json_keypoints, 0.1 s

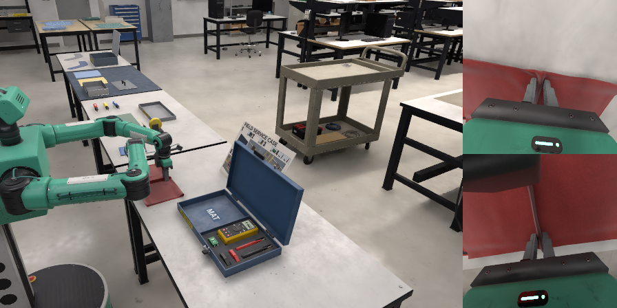R 528 8 14, 0 1 -100, 8 -100 -1, 12. L 658 16 14, 0 0 -100, 7 -100 0, 16. Base. Camera 318 -1487 942, 38 80 -46, 91 -42 2
{"right": {"points": [527.5, 6.8, 134.0, 526.3, 23.5, 14.1, 528.8, -8.4, 13.9]}, "left": {"points": [657.5, 16.5, 134.0, 659.3, -1.9, 14.1, 656.6, 34.2, 14.0]}, "base": [0.0, 0.0, 0.000]}

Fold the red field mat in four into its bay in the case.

{"right": {"points": [528.1, 6.7, 131.2, 526.2, 25.2, 11.2, 529.0, -11.0, 11.1]}, "left": {"points": [657.8, 16.6, 132.0, 659.2, -1.7, 12.0, 656.6, 34.5, 12.0]}}
